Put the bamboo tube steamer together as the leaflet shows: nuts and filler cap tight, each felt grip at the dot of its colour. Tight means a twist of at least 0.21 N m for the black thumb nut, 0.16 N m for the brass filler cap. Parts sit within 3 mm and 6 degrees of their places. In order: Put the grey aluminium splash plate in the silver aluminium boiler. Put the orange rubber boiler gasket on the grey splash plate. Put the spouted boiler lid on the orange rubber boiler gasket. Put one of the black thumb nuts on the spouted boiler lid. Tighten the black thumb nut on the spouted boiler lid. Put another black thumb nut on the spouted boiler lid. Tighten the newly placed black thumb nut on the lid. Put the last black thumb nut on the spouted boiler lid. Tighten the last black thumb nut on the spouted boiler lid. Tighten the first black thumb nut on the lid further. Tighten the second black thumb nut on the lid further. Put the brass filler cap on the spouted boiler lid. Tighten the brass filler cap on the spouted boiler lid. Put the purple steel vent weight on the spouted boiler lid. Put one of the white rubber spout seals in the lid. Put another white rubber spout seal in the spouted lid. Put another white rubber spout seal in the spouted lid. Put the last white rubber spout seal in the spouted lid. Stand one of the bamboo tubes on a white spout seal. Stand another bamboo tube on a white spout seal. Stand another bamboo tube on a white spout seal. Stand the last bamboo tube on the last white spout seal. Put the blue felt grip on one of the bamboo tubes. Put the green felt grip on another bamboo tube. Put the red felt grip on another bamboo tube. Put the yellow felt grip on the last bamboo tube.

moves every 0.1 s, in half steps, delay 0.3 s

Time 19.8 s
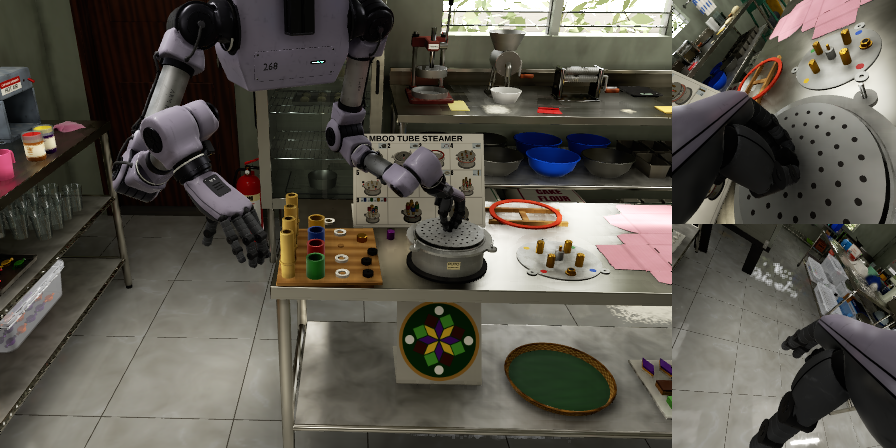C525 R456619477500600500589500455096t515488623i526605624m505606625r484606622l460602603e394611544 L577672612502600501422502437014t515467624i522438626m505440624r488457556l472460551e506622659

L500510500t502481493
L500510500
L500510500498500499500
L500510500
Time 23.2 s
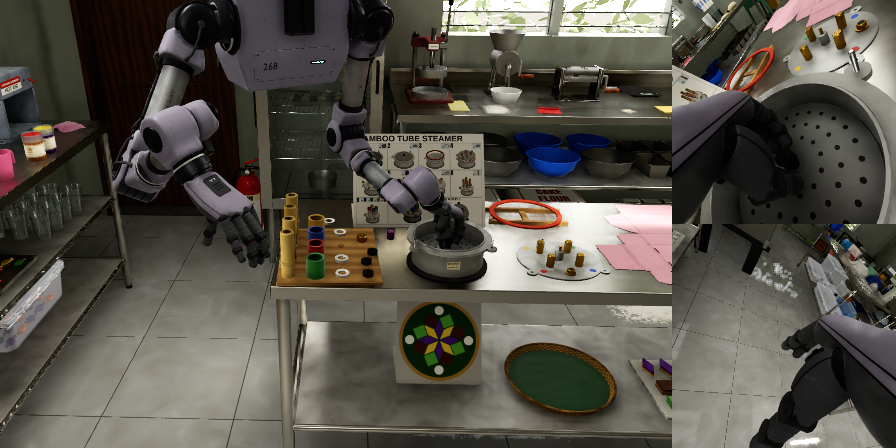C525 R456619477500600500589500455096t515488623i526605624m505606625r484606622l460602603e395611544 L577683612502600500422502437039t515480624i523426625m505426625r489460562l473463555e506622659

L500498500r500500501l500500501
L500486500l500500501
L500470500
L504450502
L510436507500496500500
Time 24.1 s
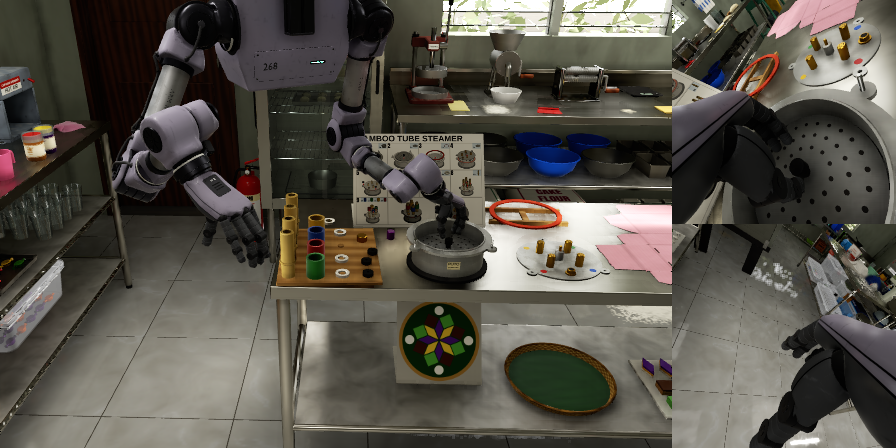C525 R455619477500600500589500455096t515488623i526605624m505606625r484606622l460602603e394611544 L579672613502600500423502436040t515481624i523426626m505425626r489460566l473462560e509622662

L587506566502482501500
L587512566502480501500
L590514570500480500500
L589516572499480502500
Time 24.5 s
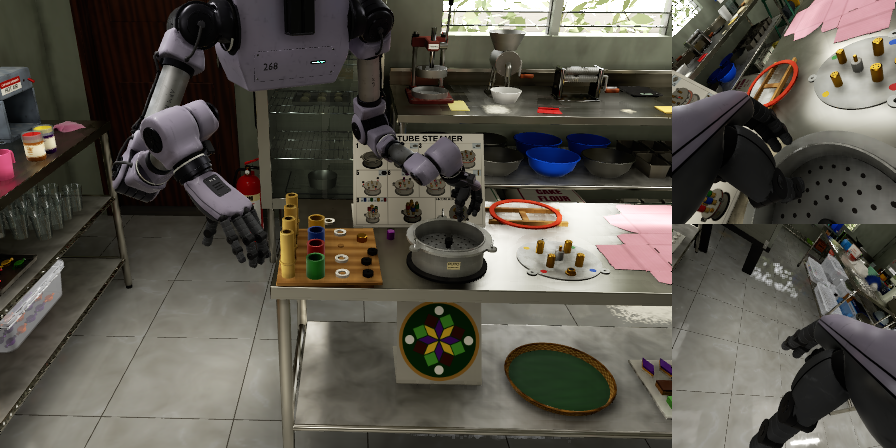C525 R456619477500600500589500455096t515488623i526605624m505606625r484606622l460602603e394611544 L595668625502600500431501428040t515481624i523426626m505425626r489460566l473462560e534616677

L585518570499480502500
L585518565500480500500
L589520567500480500500
L588520569500482500500
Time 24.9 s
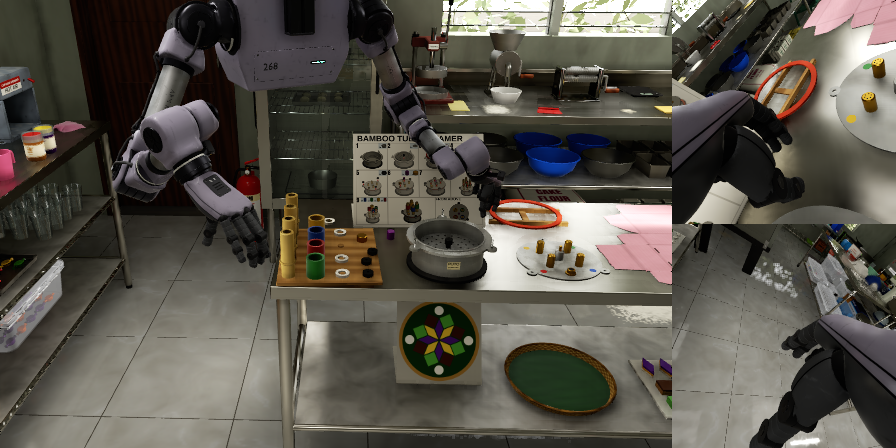C525 R456619477500600500589500455096t515488623i526605624m505606625r484606622l460602603e394611544 L611671638501600500441501420040t515481624i523426626m505425626r489460566l473462560e551605685

L588522573500482500500
L581524570500484500500
L571532558500486500500
L553542541500490500500
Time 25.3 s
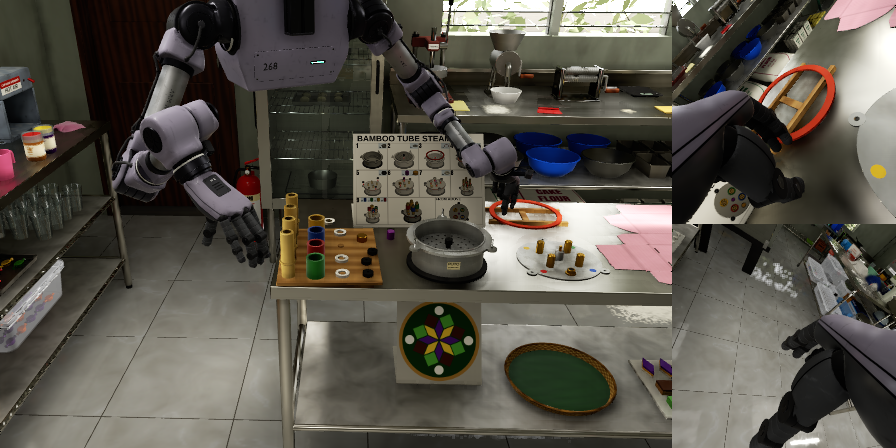C525 R456619477500600500589500455096t515488623i526605624m505606625r484606622l460602603e394611544 L630675652500600500453500412040t515481624i523426626m505425626r489460566l473462560e565595686

L531540523500494500500
L510522507
L500508500
hold
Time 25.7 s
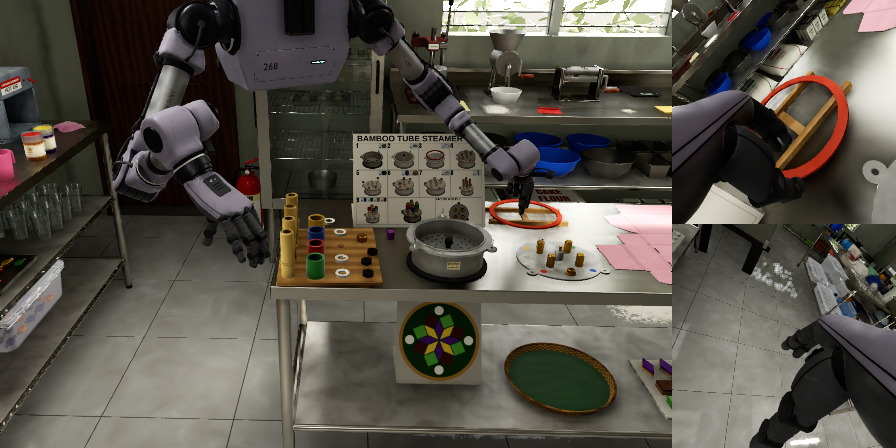C525 R456619477500600500589500455096t515488623i526605624m505606625r484606622l460602603e395611544 L645681665499600499463499407040t515481624i523426626m505425626r489460566l473462560e570597678

hold
hold
L493518501503506499500t500498500i500503500m500502500
L487536502503514499500t500495500i500505500m500505500
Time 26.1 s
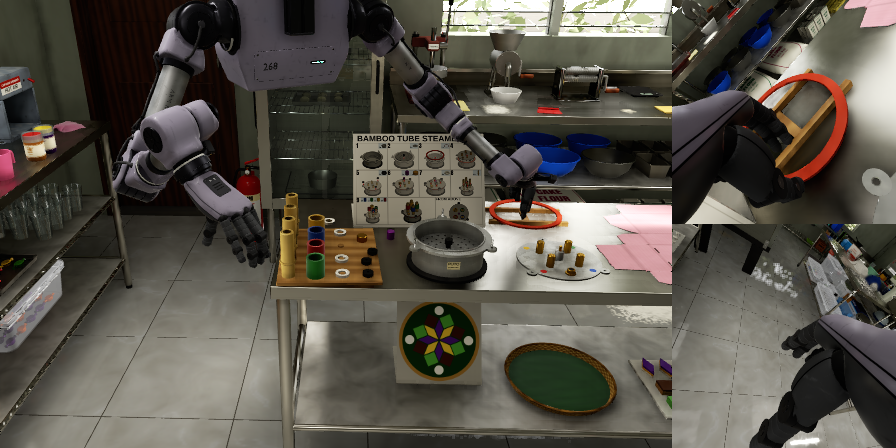C525 R456619477500600500589500455096t515488623i526605624m505606625r484606622l460602603e395611544 L646684666500600500463500407040t515481624i523426626m505425626r489460566l473462560e569600675

L484544501500514500500t500493499i500505499m500504499l500500499
L490540502t500499500i500502500m500501500l500501500
L497532501498504499500t500501500i500501500m500501500l500500501
L497528501t501493499i500505499m500505499r500500499l500500499
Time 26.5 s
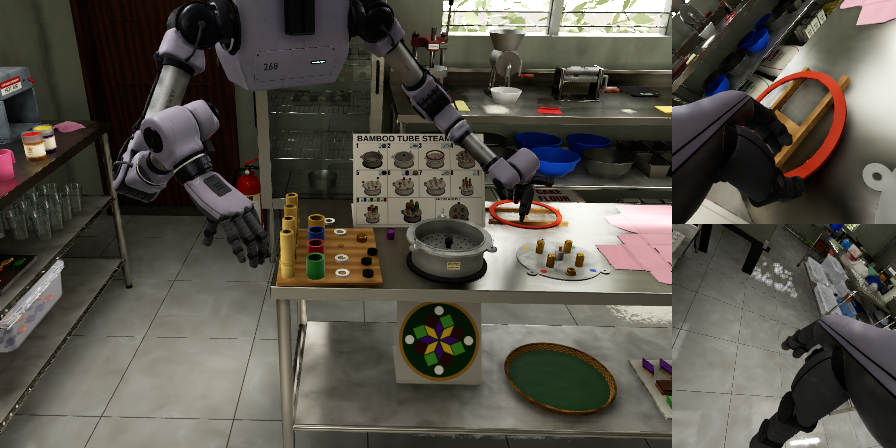C525 R456619477500600500589500455096t515488623i526605624m505606625r484606622l460602603e395611544 L644689666500600501458501409034t515478624i523429626m505429626r489460566l473462560e566603673

L499516502501500498500t500500501i500501500m500501500r500500501l500499500
Lt500497500i500501500m500501500r500499500
L500500500t499503501i500497501m500498501r500500501
Lt500501500i500498500
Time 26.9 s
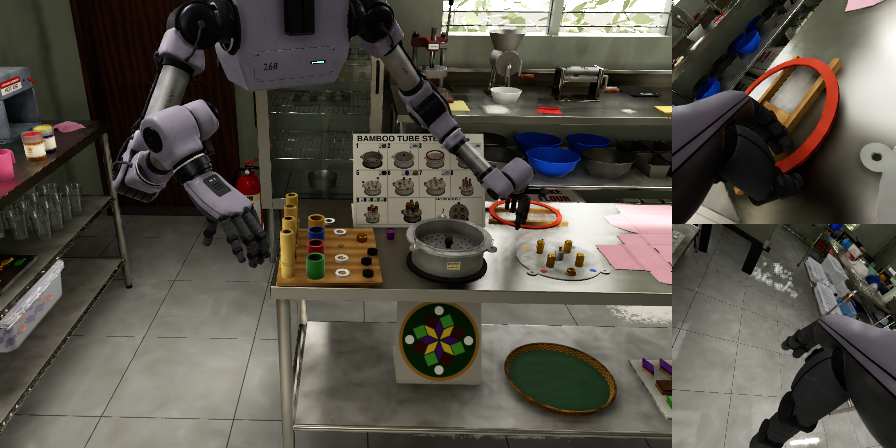C525 R456619477500600500589500455096t515488623i526605624m505606625r484606622l460602603e395611544 L643695666500600500455500411030t515476624i522432625m505431625r489460566l473463560e565606670

hold
hold
Lt500495500i500505500m500504500
Lm500506500
Lt500495500
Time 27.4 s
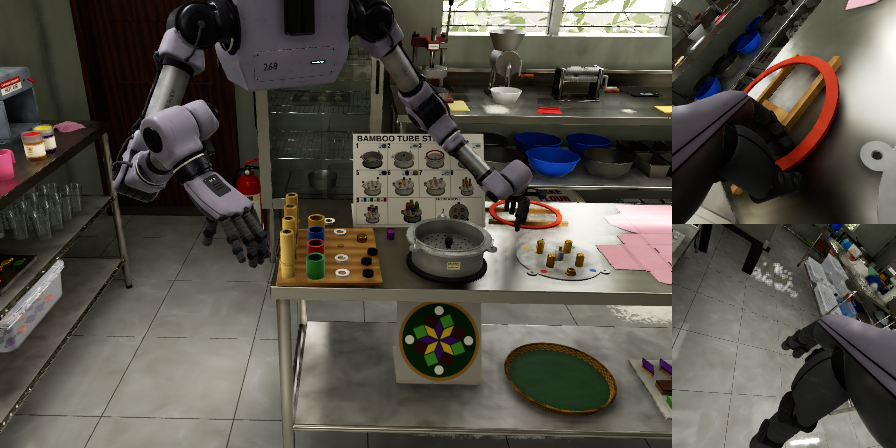C525 R456619477500600500589500455096t515488623i526605624m505606625r484606622l460602603e395611544 L643696666500600500456501410030t515475624i522431625m505431626r489460566l473462559e565607669

Lt500495500i500505500m500506500
Lt500496500i500505500m500506500
Lt500496500i500505500m500506500
Lt500495500i499505500
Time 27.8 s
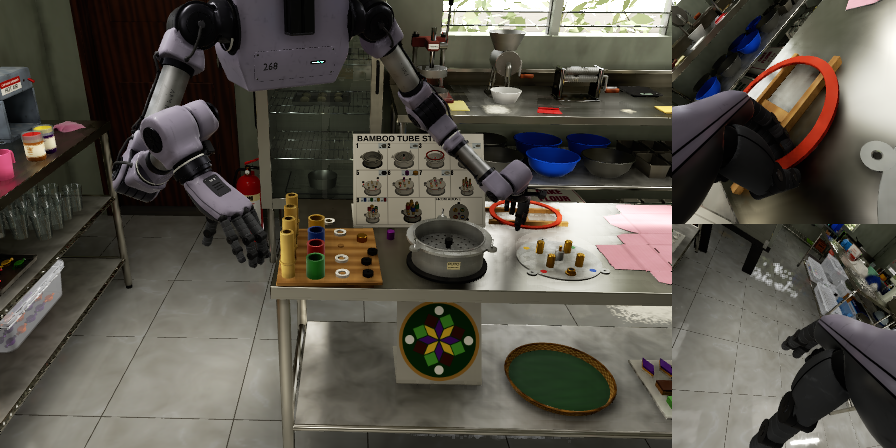C525 R456619477500600500589500455096t515488623i526605624m505606625r484606622l460602603e395611544 L643696667500600500456501410018t515470625i522436625m505437626r489460566l473462559e565607669

Lt500500499i499506500m500500499
Lt501493498i500503499m500505498r500500499
Lt502481493i499508496m500510495r500500497l500500498
Lt503470488i499512494m500515493
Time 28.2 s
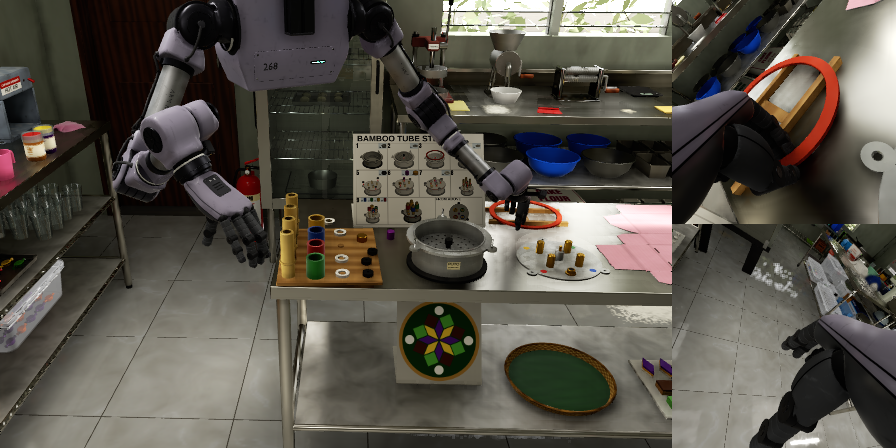C525 R456619477500600500589500455096t515488623i526605624m505606625r484606622l460602603e395611544 L643696667500600501456501410012t515468625i521441626m505440626r489460566l473462559e565607669

Lt504469486i499514494m500515493r500500497l500500497
Lr500500497
Lr500500497l500500498
Lm500515492r500500497l500500498
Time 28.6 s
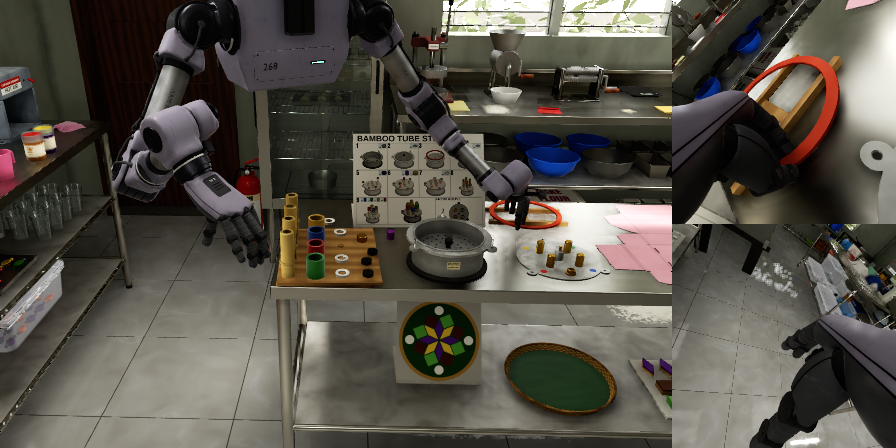C525 R456619477500600500589500455096t515488623i526605624m505606625r484606622l460602603e394611544 L643696666500600500456501410009t515466624i521442625m505442625r489460564l473462558e565607669

Lt504471487r500500497l500500498
hold
Lr500499497l500499498
hold
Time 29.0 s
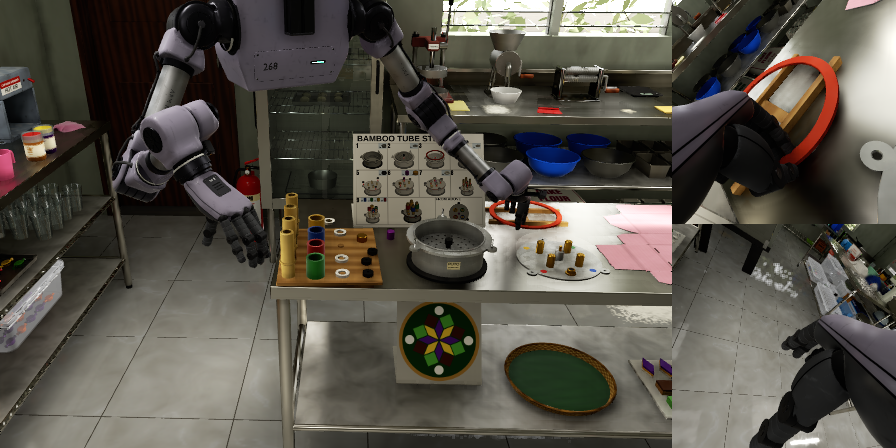C525 R456619477500600500589500455096t515488623i526605624m505606625r484606622l460602603e395611544 L643696666500600501456501410009t515465624i521442625m505442625r489460560l473462555e565607669

hold
L499490502r500499499l500499498
L499478502
L499468502
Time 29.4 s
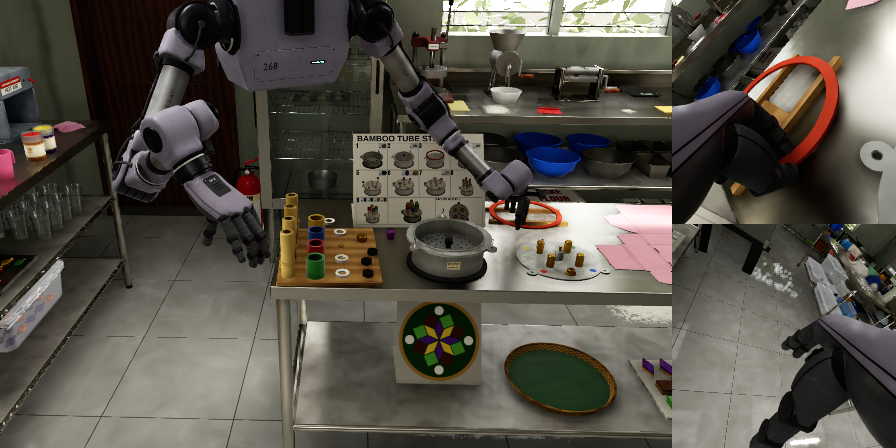C525 R456619477500600500589500455096t515488623i526605624m505606625r484606622l460602603e395611544 L643696666500600501456501410009t515465624i521442625m505442625r488459557l473461553e565607669

L500460500i499515494r500498499l500499499
L501450498500506500500
L500442491500514500500
L491442470499524502500
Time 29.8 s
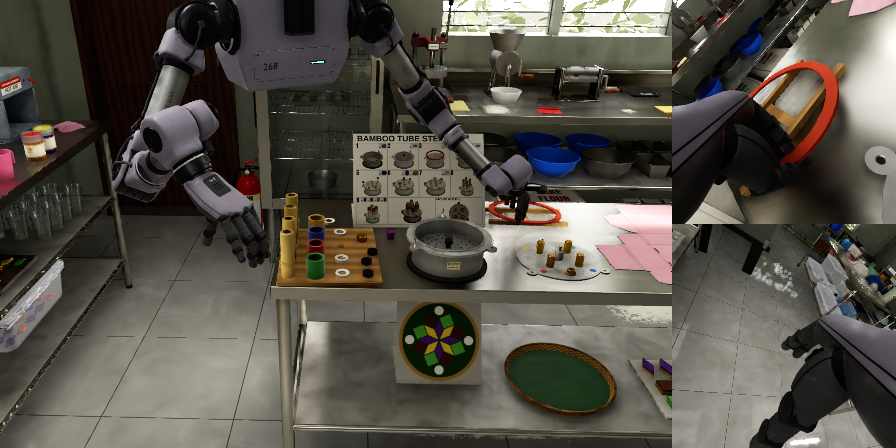C525 R456619477500600500589500455096t515488623i526605624m505606625r484606622l460602603e394611544 L643690667501600500456501410009t515465624i521441625m505442625r488458556l472460551e566603675

L481446442499532502500
L475462423502536501500
L472476415502538501500
L470490416499538502500
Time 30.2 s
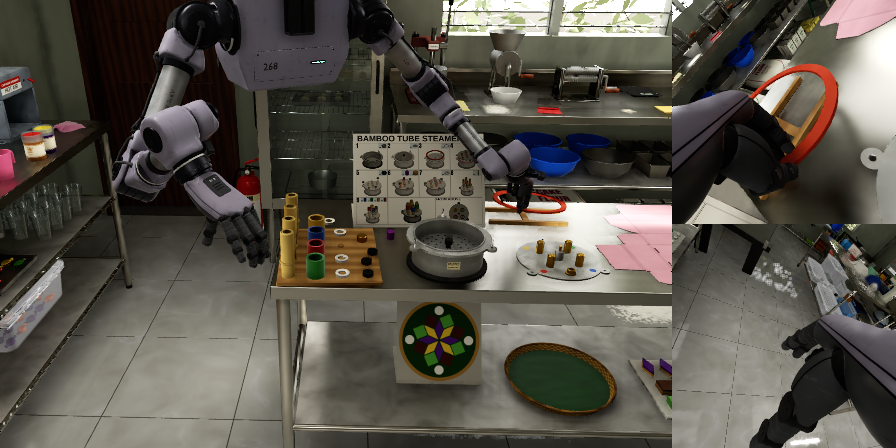C525 R456619477500600500589500455096t515488623i526605624m505606625r484606622l460602603e394611544 L641678661500600500442500418009t515465624i521441625m505442625r488457555l472459551e568592686

L470496419499540502500
L476500422498540499500
L477502423498540499500
L477502424500538500500
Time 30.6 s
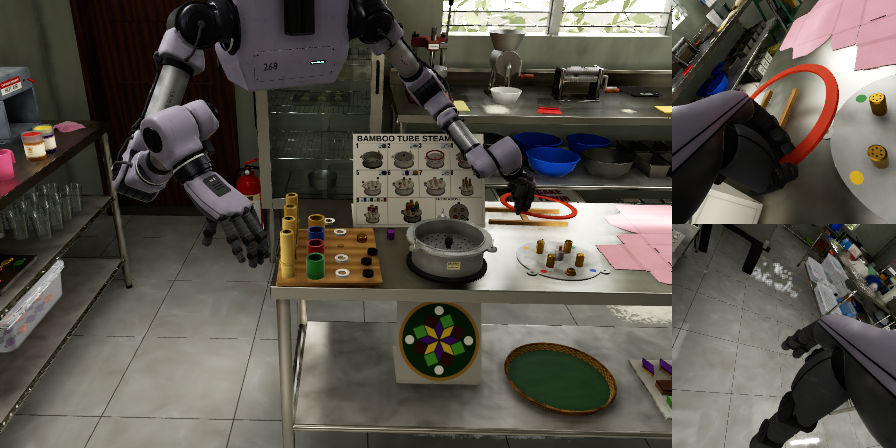C525 R456619477500600500589500455096t515488623i526605624m505606625r484606622l460602603e395611544 L636675646500600501424500435009t515465624i521441625m505442625r488457555l472459551e566595686

L477502427500538500500
L476500429498540499500
L475500432498540499500
L473502431500538500500
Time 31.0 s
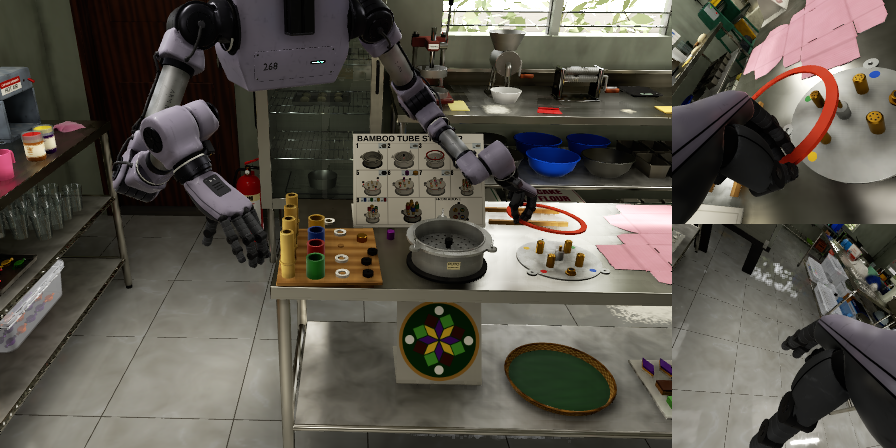C525 R456619477500600500589500455096t515488623i526605624m505606625r484606622l460602603e395611544 L630675628500600501408500462009t515465624i521441625m505442625r488457555l472459551e558604680

L473502427500538500500
L473502427498538499500
L476500431498538499500
L476500431500540500500
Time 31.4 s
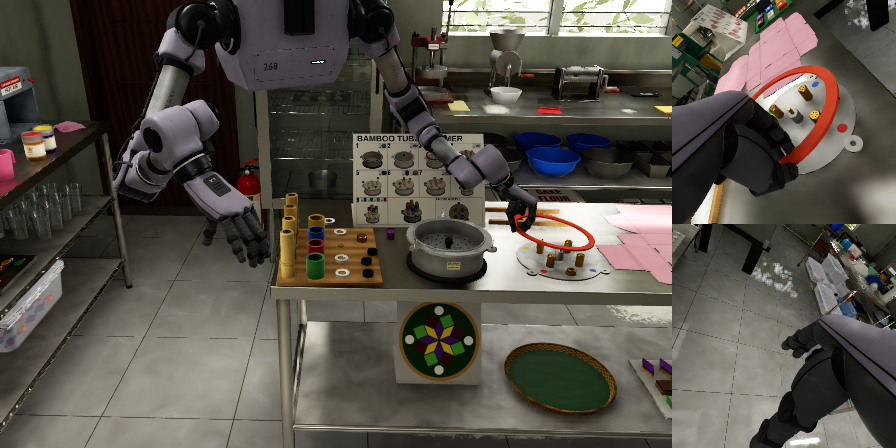C525 R456619477500600500589500455096t515488623i526605624m505606625r484606622l460602603e395611544 L625676613500600501401500490009t515465624i521441625m505442625r488457555l472459551e552611675

L478500430500538500500
L477500427498538499500
L477502424498538499500
L475502423498540499500
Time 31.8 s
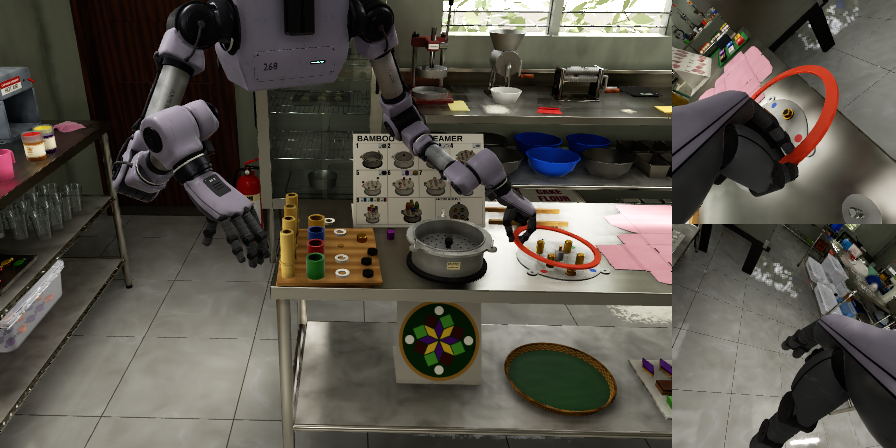C525 R456619477500600500589500455096t515488623i526605624m505606625r484606622l460602603e395611544 L620676598500600501402500517009t515465624i521441625m505442625r488457555l472459551e547616668

L475502423500538500500
L472502420500538500500
L472502415499540502500
L470502414497540501500
